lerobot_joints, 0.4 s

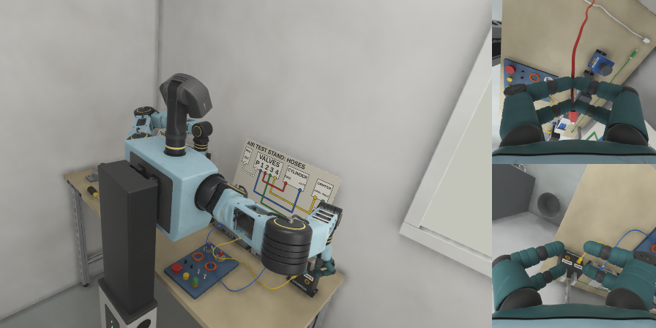R joints 59 121 -67 132 -82 76 73, 270 -449 220, 0 0 -100, -50 87 0, 22, tips 19 -19 109, 19 19 109, -19 19 109, -19 -19 109. L joints 103 63 -89 140 103 -94 -76, 311 176 280, 1 1 -100, 90 43 1, 0, tips 19 5 110, 19 -8 110, -19 -7 110, -19 7 110. Torso joints 830. Base. Camera -439 -681 856, 72 57 -39, 66 -73 15
{"right_j1.pos": 58.6, "right_j2.pos": 121.2, "right_j3.pos": -67.3, "right_j4.pos": 131.6, "right_j5.pos": -81.5, "right_j6.pos": 76.1, "right_j7.pos": 72.8, "right_grip.pos": 19, "right_thumb_x.pos": 18.6, "right_thumb_y.pos": -18.8, "right_thumb_z.pos": 108.9, "right_index_x.pos": 18.6, "right_index_y.pos": 19.1, "right_index_z.pos": 109.2, "right_middle_x.pos": -18.6, "right_middle_y.pos": 19.0, "right_middle_z.pos": 109.0, "right_ring_x.pos": -18.6, "right_ring_y.pos": -19.1, "right_ring_z.pos": 109.3, "left_j1.pos": 103.3, "left_j2.pos": 62.6, "left_j3.pos": -88.5, "left_j4.pos": 140.1, "left_j5.pos": 103.4, "left_j6.pos": -93.9, "left_j7.pos": -76.3, "left_grip.pos": 0, "left_thumb_x.pos": 18.6, "left_thumb_y.pos": 5.5, "left_thumb_z.pos": 109.9, "left_index_x.pos": 18.6, "left_index_y.pos": -8.2, "left_index_z.pos": 109.9, "left_middle_x.pos": -18.6, "left_middle_y.pos": -7.3, "left_middle_z.pos": 109.9, "left_ring_x.pos": -18.6, "left_ring_y.pos": 6.6, "left_ring_z.pos": 109.7, "t1.pos": 830.2, "forward.pos": 0.0, "left.pos": 0.0, "turn_left.pos": 0.0}

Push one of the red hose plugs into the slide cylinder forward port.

{"right_j1.pos": 58.8, "right_j2.pos": 121.5, "right_j3.pos": -67.0, "right_j4.pos": 131.6, "right_j5.pos": -81.1, "right_j6.pos": 76.5, "right_j7.pos": 72.6, "right_grip.pos": 20, "right_thumb_x.pos": 18.6, "right_thumb_y.pos": -18.9, "right_thumb_z.pos": 108.9, "right_index_x.pos": 18.6, "right_index_y.pos": 19.7, "right_index_z.pos": 109.3, "right_middle_x.pos": -18.6, "right_middle_y.pos": 18.6, "right_middle_z.pos": 109.3, "right_ring_x.pos": -18.6, "right_ring_y.pos": -18.8, "right_ring_z.pos": 109.5, "left_j1.pos": 106.2, "left_j2.pos": 34.5, "left_j3.pos": -90.0, "left_j4.pos": 128.8, "left_j5.pos": 105.8, "left_j6.pos": -88.4, "left_j7.pos": -43.7, "left_grip.pos": 0, "left_thumb_x.pos": 18.6, "left_thumb_y.pos": 1.8, "left_thumb_z.pos": 107.6, "left_index_x.pos": 18.6, "left_index_y.pos": -2.3, "left_index_z.pos": 106.0, "left_middle_x.pos": -18.6, "left_middle_y.pos": -2.5, "left_middle_z.pos": 106.3, "left_ring_x.pos": -18.6, "left_ring_y.pos": 2.4, "left_ring_z.pos": 106.9, "t1.pos": 827.5, "forward.pos": 0.0, "left.pos": 0.1, "turn_left.pos": 0.0}
